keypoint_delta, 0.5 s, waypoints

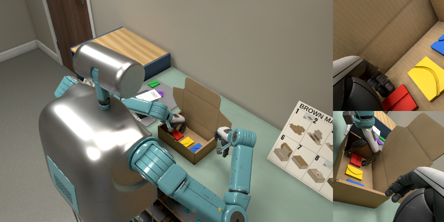R 225 1002 886, -3 99 14, -23 -14 96, 70, tips 15 5 124, 21 89 126, 4 89 125. L 50 1128 1083, 0 100 -1, -76 -1 -65, 50, tips 15 -10 125, 21 -75 126, 4 -76 126. Base. Camera 1146, 0 67 74, 100 0 0

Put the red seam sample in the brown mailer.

R500500499500499505502500496t500500500i500500500m500500500 L500501500466500470535501530t500519499i500474500m500471499 B500500500
